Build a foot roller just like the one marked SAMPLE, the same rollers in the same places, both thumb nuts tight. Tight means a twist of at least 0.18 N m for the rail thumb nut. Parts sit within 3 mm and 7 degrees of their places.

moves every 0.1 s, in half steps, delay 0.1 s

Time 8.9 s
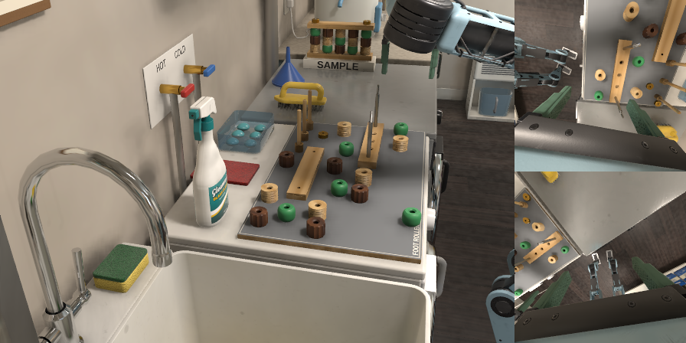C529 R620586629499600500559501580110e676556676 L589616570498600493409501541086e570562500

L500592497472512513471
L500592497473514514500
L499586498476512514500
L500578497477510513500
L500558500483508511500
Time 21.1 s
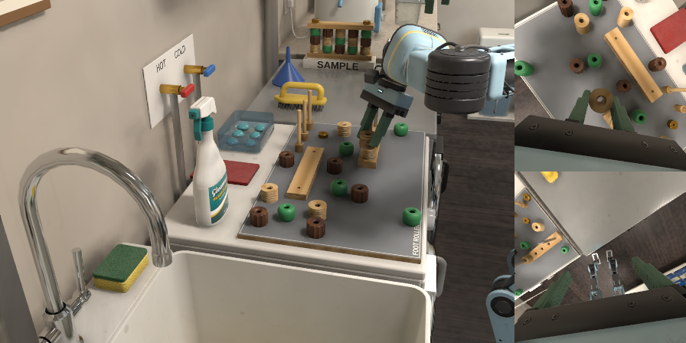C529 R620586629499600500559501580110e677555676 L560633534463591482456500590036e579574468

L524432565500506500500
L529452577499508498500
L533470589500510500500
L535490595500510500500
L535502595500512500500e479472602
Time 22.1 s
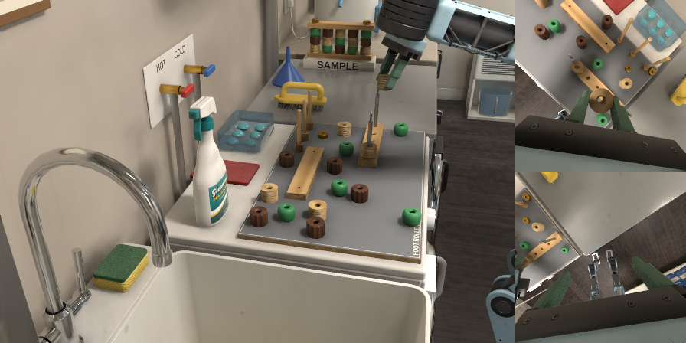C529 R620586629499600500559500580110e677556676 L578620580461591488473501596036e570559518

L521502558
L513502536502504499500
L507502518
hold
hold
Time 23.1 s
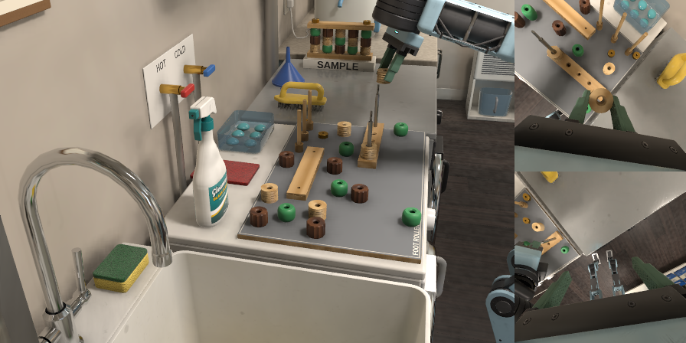C529 R620586629499600500559501580110e677556676 L578623595460591490478501597036e571561529

L488524507501500502500
L497528503
L500532500
L500534500
L502538499
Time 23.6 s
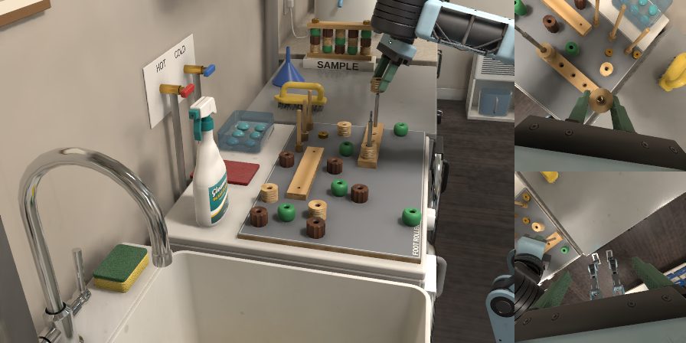C529 R620586629499600500559501580110e677556676 L576631595460591491478500597036e570565530

L500540500
L500556500e499522511
L500570500
L500572500
L500566500
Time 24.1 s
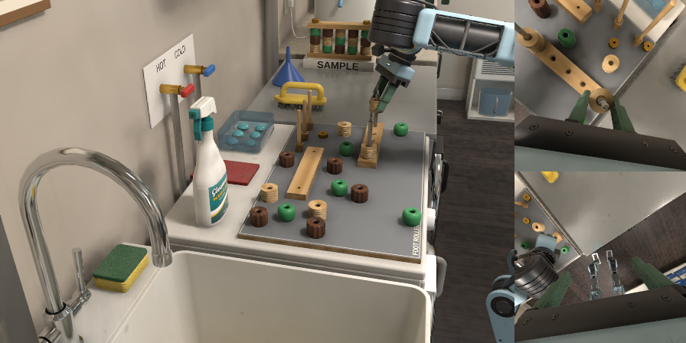C529 R620586629499600500559501580110e677555676 L577647595460591491478500598036e569573533

L500546500
L500528500
hold
L500504500
hold
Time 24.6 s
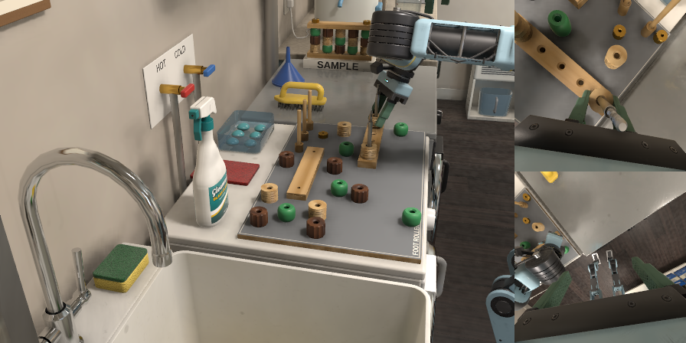C529 R620586629499600500559501580110e677555676 L576655595460591491478500598036e569578534

hold
L500500500500500500514
L500498500500500500513
hold
L500500500
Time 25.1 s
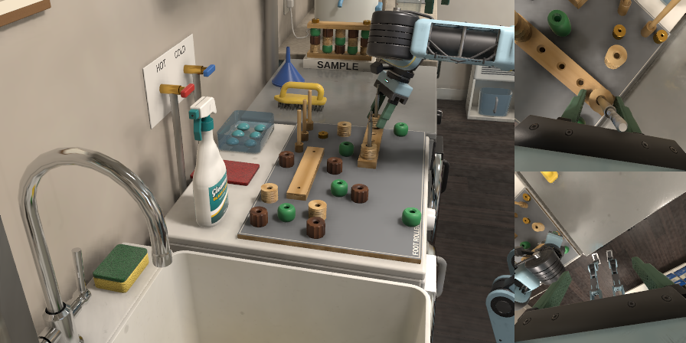C529 R620586629499600500559501580110e677555676 L576654595460591491478500598049e569578534

L500498500
L500482500
L500458500
L499430496
L498408494e503446482
L495398494499498498500e505440478
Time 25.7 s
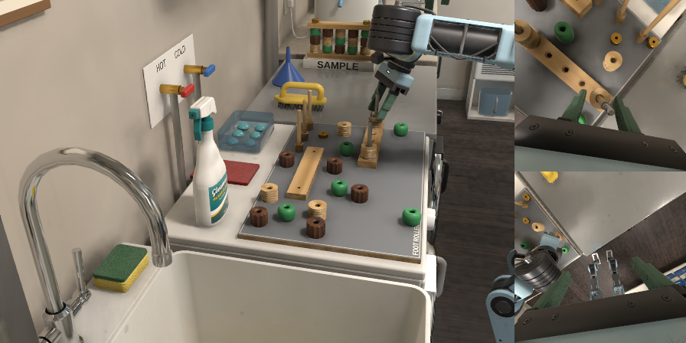C529 R620586629499600500559501580110e677556676 L576643595460591491478500598049e569570531

L495400491e505448475
L486404480501498494500e504456463
L481418467501496492500e503466449
L466446448504492489500e498480427
L456484430503490485500e492508411
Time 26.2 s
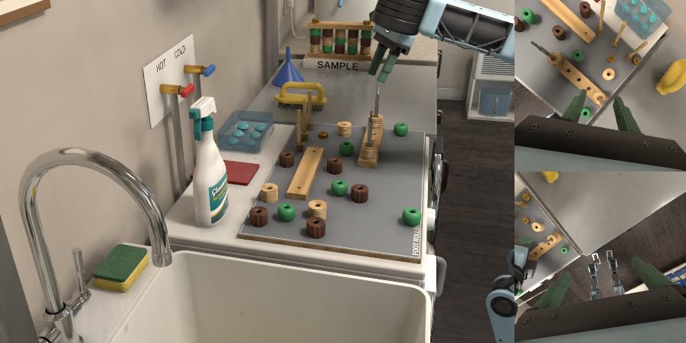C529 R620586629499600500559501580110e677556676 L573618589465593491475500597049e570559518

L451512424505490483500e493526405
L453534422505490483500e495538409
L452542421505488483500e502538411
L452548425506488485500e509534418
L455556426506490485500
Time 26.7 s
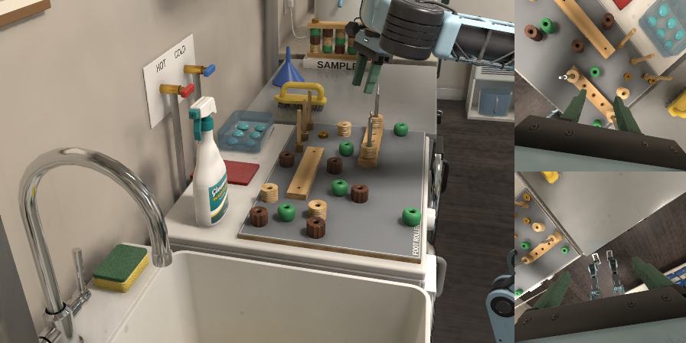C529 R620586629499600500559501580110e677556676 L559624568481598492465500594049e570568492

L456558430506490485500
L459564433504490486500
L461566439506492488500
L465568444506492488500
L468562451505492491500
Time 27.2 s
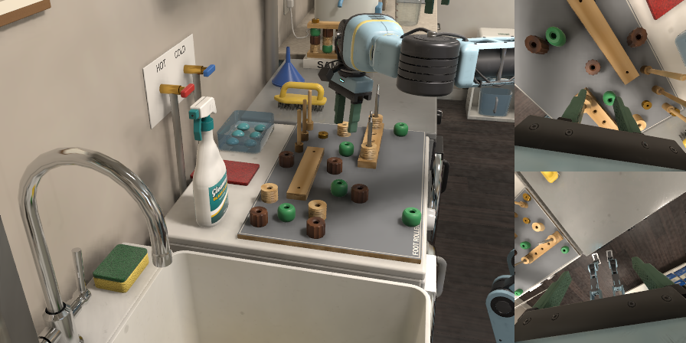C529 R620586629499600500559501580110e677555676 L549640551494600496458501591049e573577479

L477546465503496495500
L487530477502498496500
L494514489
L497504497
hold
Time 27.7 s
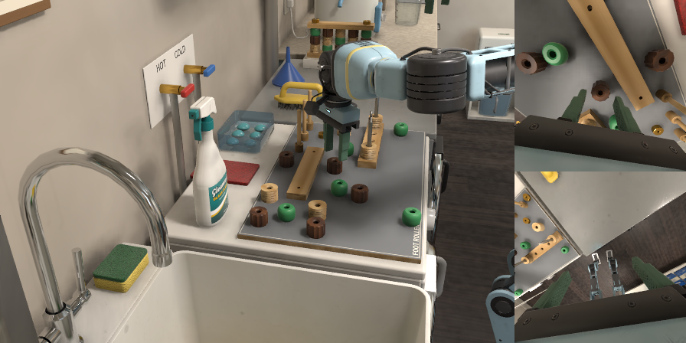C529 R620586629499600500559501580110e677555676 L543651542500600499454501589049e575582473

hold
L500516500
L500530500
L500534500e497502505
L500528500
L500518500
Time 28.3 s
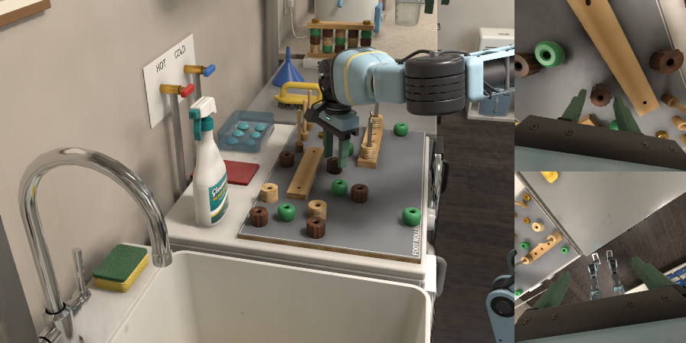C529 R620586629499600500559501580110e676556676 L543657542500600499454501589049e575583475

L500510500
hold
L500502500
L500500500500500500479
hold
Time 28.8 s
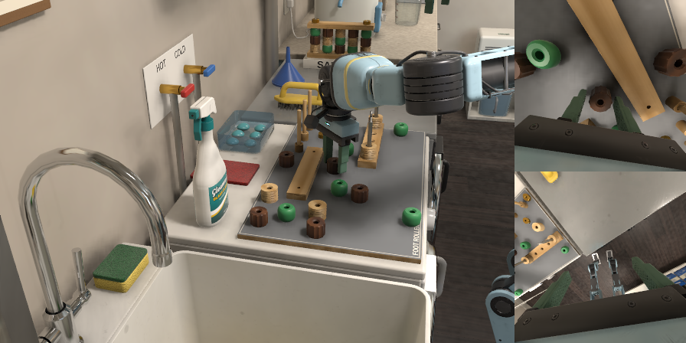C529 R620586629499600500559501580110e676556676 L543659542500600499454501589049e575583475

L500500500
hold
hold
hold
L501482502500500500490
L505458506
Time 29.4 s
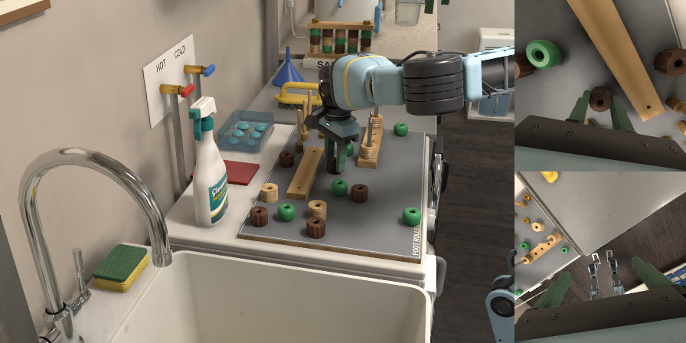C529 R620586629499600500559501580110e676556676 L544657542500600499454501589036e575583475

L513434516500498500500
L520416525
L526408533500498500500
L529412536e494464521
L534416545
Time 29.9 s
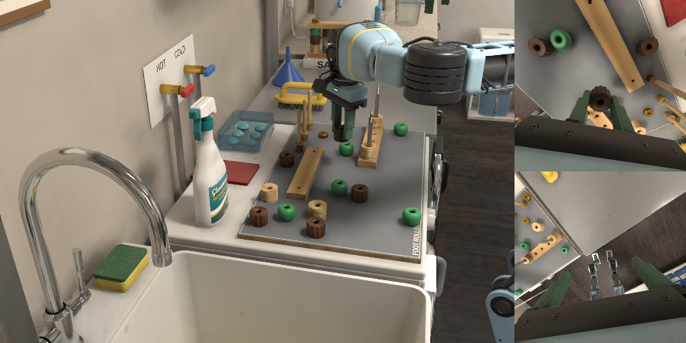C529 R620586629499600500559501580110e677556676 L549635549500600499453500588036e574576476

L540424553500498500500
L549440561499496498500
L555454571499496498500
L559474576500496500500e483474565
L561490579502496499500e487476570
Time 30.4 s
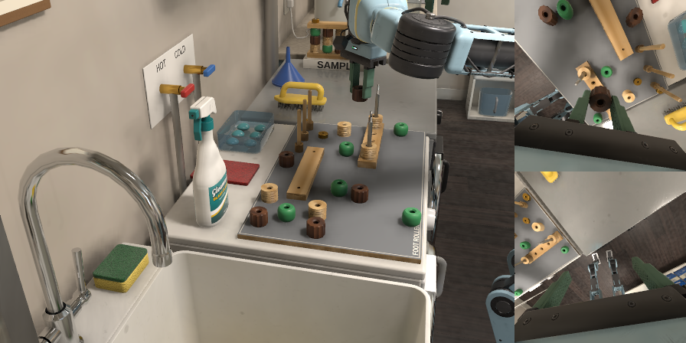C529 R620586629499600500559501580110e677556676 L563620567499600499450501587036e570568491

L563500581502496499500e488482574
L561504579e492486579
L560504575500496500500e495488576
L553502568e498490571
L539502551502498499500e502492553
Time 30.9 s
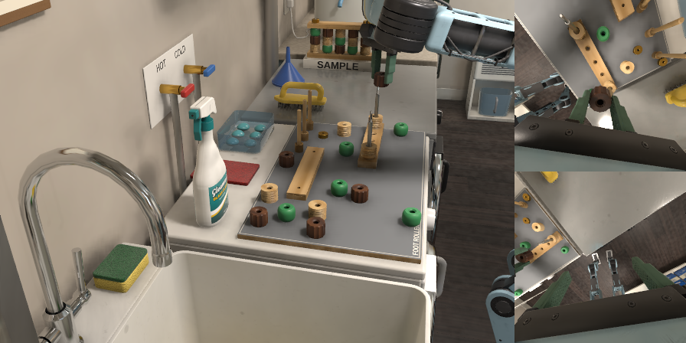C529 R620586629499600500559501580110e677556676 L579621588499600499447501585036e568564512

L525500531e502494532
L511500514e501498514
hold
hold
hold
L486504509
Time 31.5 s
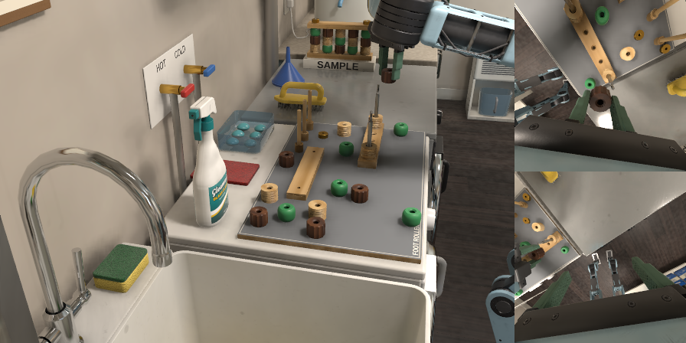C529 R620586629499600500559501580110e677556676 L583621592500600499447500585036e569563516

L473508517
L473514517
L479520512
L489526506
L498528501
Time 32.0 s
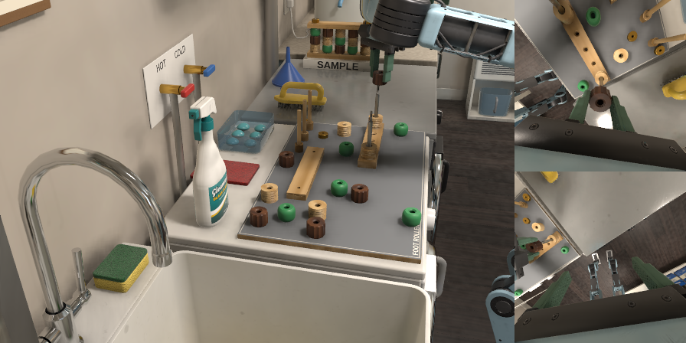C529 R620586629499600500559501580110e677556676 L577625596500600499447501585036e568566519

L500532500
L500536500500498500500
L500538500
L502544499e498514504
L500554500
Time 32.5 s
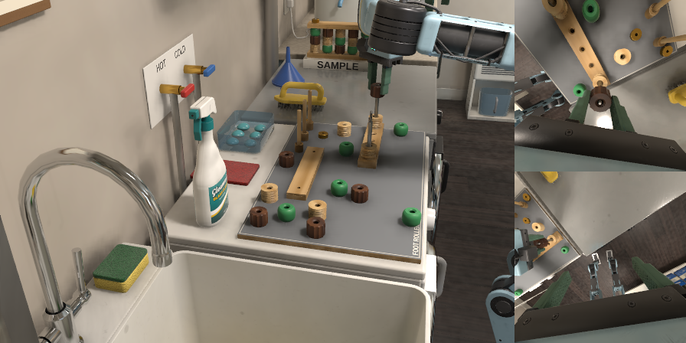C529 R620586629499600500559501580110e677556676 L577635596500600499446501584036e567571520

L500560500
L500548500
L500530500
L500514500
hold
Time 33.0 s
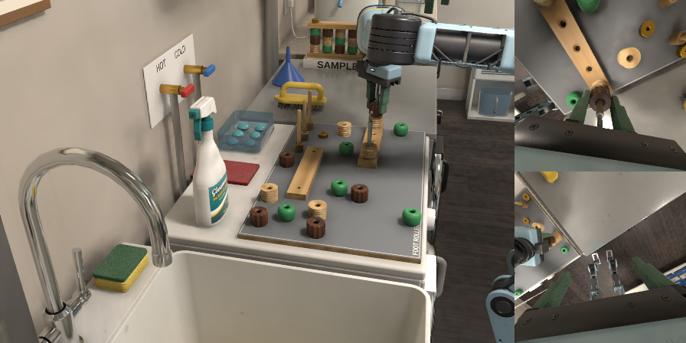C529 R620586629499600500559501580110e677556676 L577647596500600499446500584036e567576521

hold
L500500500500500500514
L500500500500500500513
hold
hold
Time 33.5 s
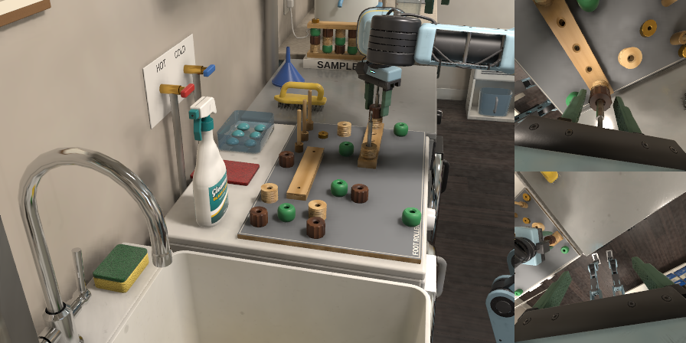C529 R620586629499600500559501580110e677556676 L577647596500600500446500584049e567576521

L500496500
L500480500
L499458498500502500500
L496430495e504462489
L494408492500502500500e507450489
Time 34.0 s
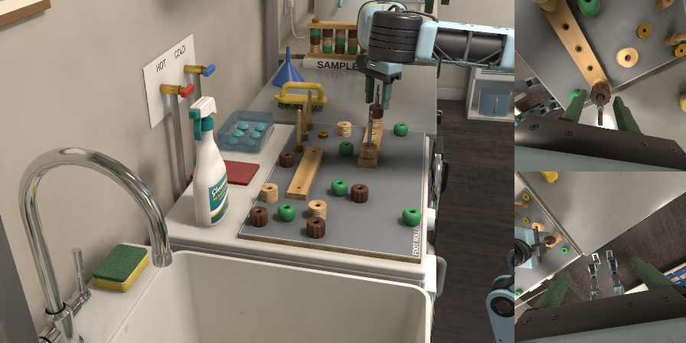C529 R620586629499600500559501580110e677556676 L577638595500600500447500585049e567572519

L487410484500506500500
L479428471500512500500
L466466455500518500500
L456506443500522500500
L451540437497524500500
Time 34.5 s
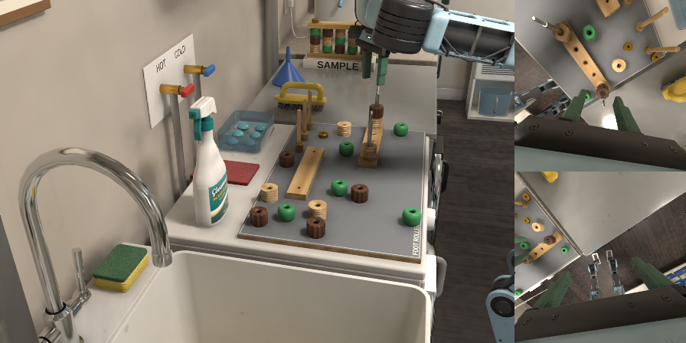C529 R620586629499600500559501580110e677556676 L570624586500600500459500591049e568567508

L450558435498526501500e500528443
L451568437500526500500e503528441
L454570440500524500500
L460572445500520500500
L465568454500518500500
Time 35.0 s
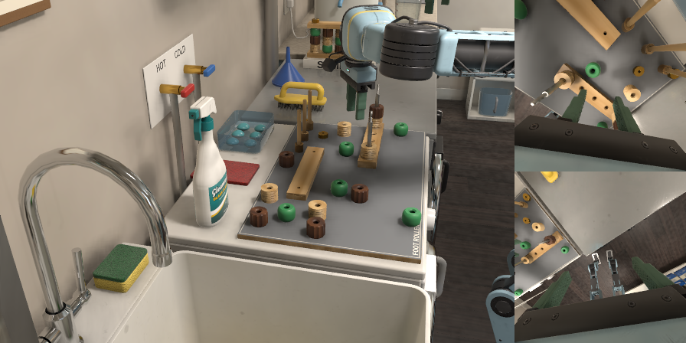C529 R620586629499600500559501580110e677556676 L557642569500600499481501598049e568576493

L478554469500512500500
L487536484501506502500
L495516494
L499504498
hold
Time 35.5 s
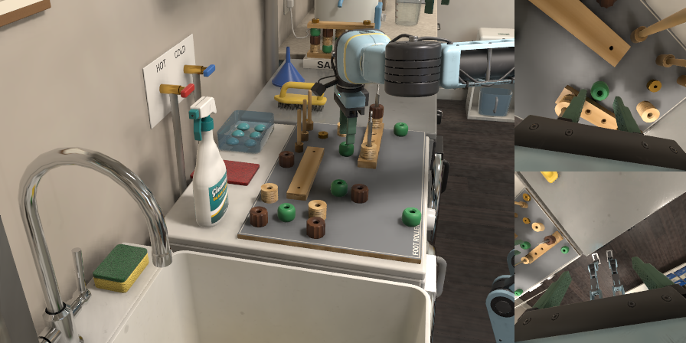C529 R620586629499600500559501580110e677555676 L553650564500600500487500599049e569580490

hold
L500516500
L502532499
L502534499497500500500
L500528500
L498520501500500500500
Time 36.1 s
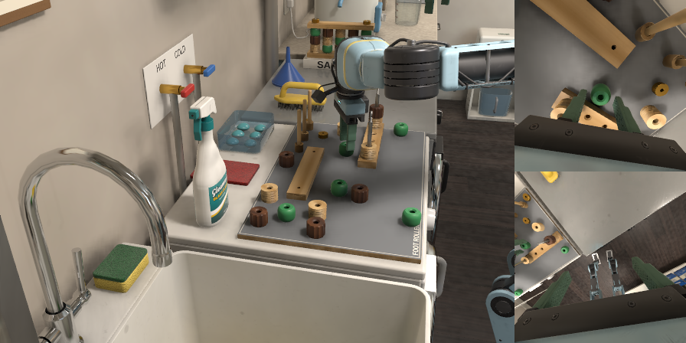C529 R620586629499600500559501580110e677555676 L553656564500600499487501599049e569583491

L500512500e500498500
hold
hold
L500500500
L500500500500500500480
hold
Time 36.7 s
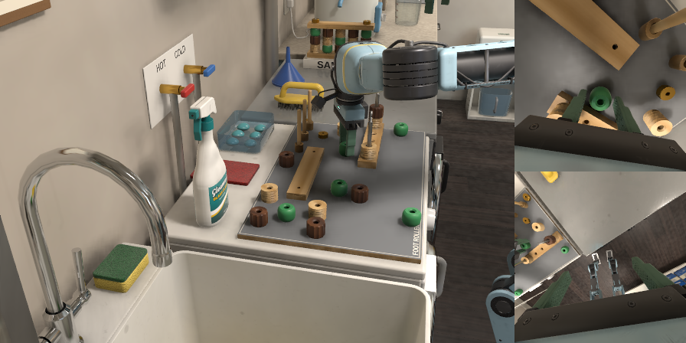C529 R620586629499600500559501580110e677555676 L553659564500600499487501599049e569583491

hold
hold
hold
hold
L500500500500500500490
hold
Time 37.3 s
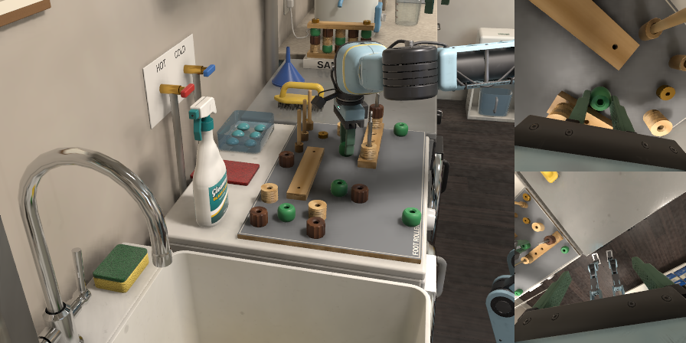C529 R620586629499600500559501580110e677555676 L553659564500600499487501599035e569583491

hold
L500484500
L501464502
L505438506
L512422511
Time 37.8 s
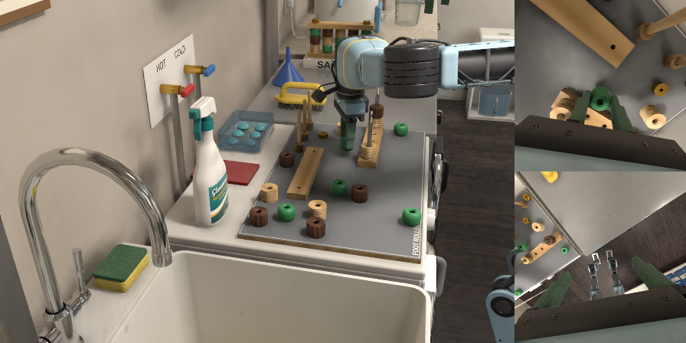C529 R620586629499600500559501580110e677555676 L554651564500600499487501599035e569581490

L526418525e499466514
L540426540e495464529
L549434548e495468538
L554442551e495470545
L557446557e496470549
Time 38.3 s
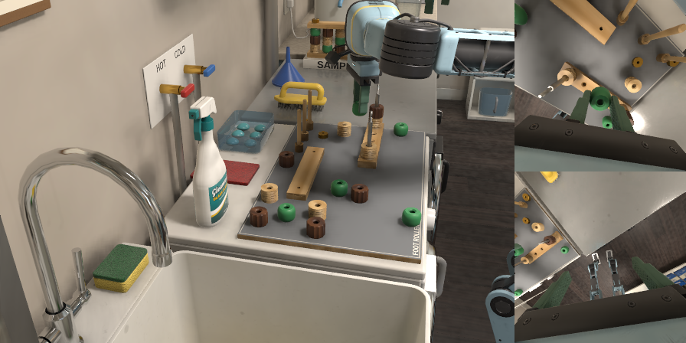C529 R620586629499600500559501580110e676556676 L565631575500600499487501599035e568572498

L559452557e498470555
L556460553e500476554
L548468546e502478550
L536482535e503482539
L524488524e503488526
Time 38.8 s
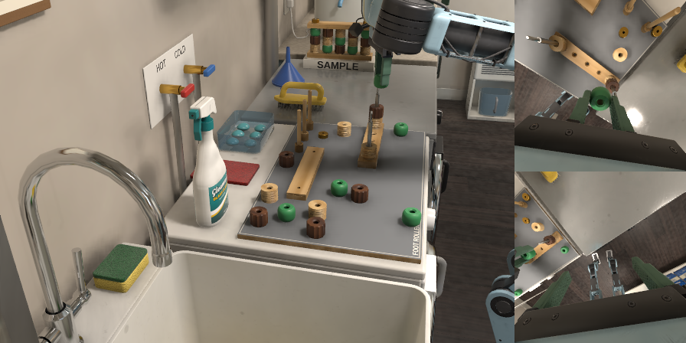C529 R620586629499600500559500580110e676556676 L579621588499600499487501599035e568565512

L512494511
hold
hold
hold
L493504516
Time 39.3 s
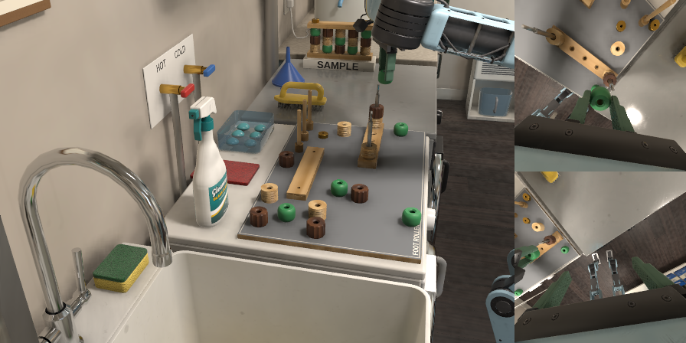C529 R620586629499600500559501580110e677556676 L580621590500600499487501599035e568564514

L485510530
L487516528
L489522519
L495526509
L497530503
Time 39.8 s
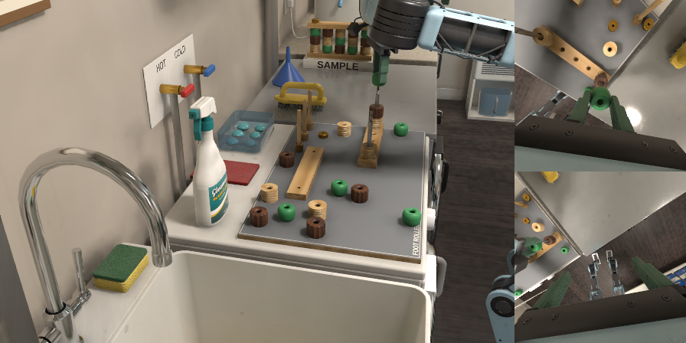C529 R620586629499600500559501580110e677556676 L577626596500600499487501599035e568567519

L500534500
L500536500
L500538500
L500536500
L500532500e498510501
